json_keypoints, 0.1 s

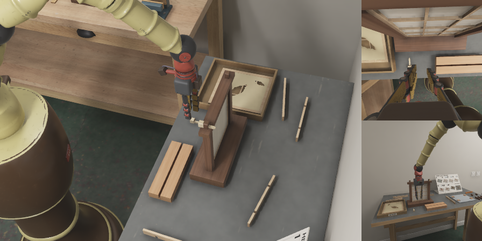R 641 73 137, 0 -1 -100, -36 -93 1, 30. Camera 690 -983 1355, -5 64 -77, 100 -3 -9
{"arm": {"points": [640.8, 74.1, 257.3, 650.0, 96.4, 137.2, 632.0, 50.2, 137.5]}}

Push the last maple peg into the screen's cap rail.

{"arm": {"points": [645.1, 106.3, 218.5, 655.1, 129.3, 98.6, 637.1, 83.1, 98.4]}}
